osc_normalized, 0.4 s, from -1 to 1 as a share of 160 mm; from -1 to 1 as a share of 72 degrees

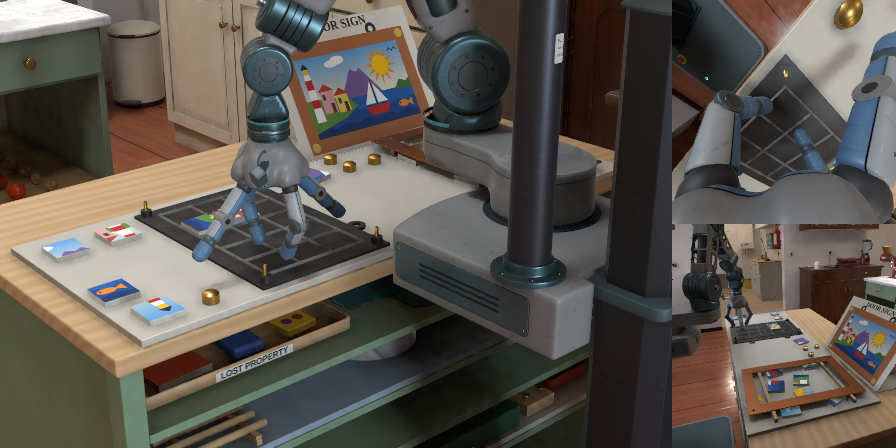R 371 223 854, 1 0 -100, 100 0 1, 48, tips 0 -34 158, 124 0 138, 0 33 158, -124 0 138. Base. Camera -838 1086 1493, 72 -58 -38, -64 -77 -2

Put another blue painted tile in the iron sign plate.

[0.000, -0.002, 0.017, 0.000, 0.000, 0.000, 0.25, 0.000, -0.056, -0.002, 0.000, 0.000, 0.000, 0.000, 0.053, -0.001, 0.000, 0.000, 0.000, 0.000, 0.000, 0.000]
